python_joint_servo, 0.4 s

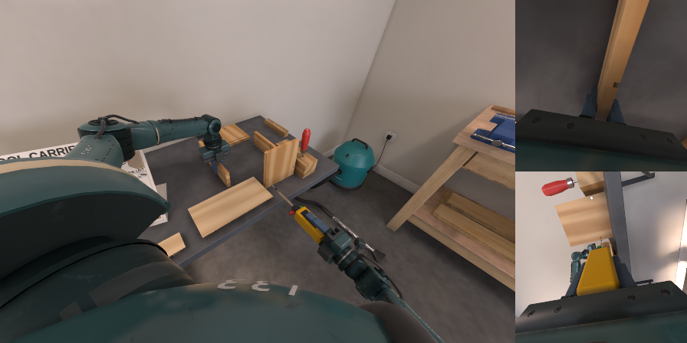R joints 29 23 -69 82 -6 20 -49, 444 91 46, 36 93 0, 0 0 -100, 42. L joints 64 64 -80 67 85 -73 -108, 475 507 28, -1 0 -100, 94 -35 -1, 15. Torso joints 437. Base. Head 34 43. Camera 98 47 550, 60 41 -68, 57 -82 0
right.servo_j([0.509, 0.401, -1.210, 1.430, -0.107, 0.347, -0.857])
right.gripper.move(0.042)
left.servo_j([1.112, 1.118, -1.400, 1.165, 1.480, -1.275, -1.881])
left.gripper.move(0.015)
torso.move(0.437)
base.move(0.000, 0.000, 0.000)
head.move(0.601, 0.752)

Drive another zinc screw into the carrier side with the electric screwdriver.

right.servo_j([0.508, 0.401, -1.208, 1.430, -0.106, 0.349, -0.858])
right.gripper.move(0.032)
left.servo_j([1.148, 1.111, -1.387, 1.186, 1.468, -1.324, -1.855])
left.gripper.move(0.001)
